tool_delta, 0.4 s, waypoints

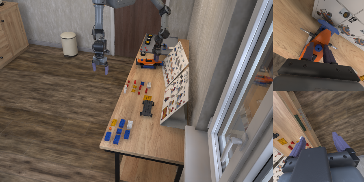R -229 901 1387, 0 100 0, -92 0 40, 94. L 244 1041 1844, 0 100 0, 35 0 -94, 34. Base. Camera 1885, 3 61 79, 100 -5 0

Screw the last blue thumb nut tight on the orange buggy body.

R500500500 L499500500500501399500
